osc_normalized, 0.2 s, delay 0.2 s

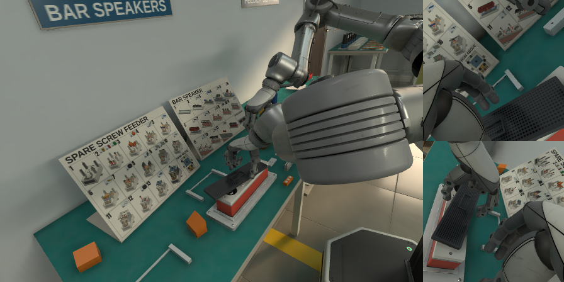R 565 52 180, 0 0 -100, 58 81 0, 34, tips 14 26 134, 26 75 136, 7 75 135, -11 43 72. L 576 213 110, 5 8 -100, -96 29 -3, 64, tips 12 -11 134, 26 -91 136, 7 -91 135, -11 -44 72. Base. Camera 354 772 565, 44 -75 -49, -89 -45 -11

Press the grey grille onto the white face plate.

[0.000, 0.000, 0.000, 0.000, 0.000, 0.000, 0.35, 0.000, 0.000, 0.000, 0.000, 0.000, 0.000, 0.000, 0.000, 0.000, 0.000, 0.000, 0.000, 0.007, 0.011, -0.003, -0.010, 0.005, -0.027, -0.27, 0.000, 0.000, 0.000, 0.000, 0.000, 0.000, 0.000, 0.000, 0.000, 0.000, 0.000, 0.000, 0.000, 0.000, 0.000]
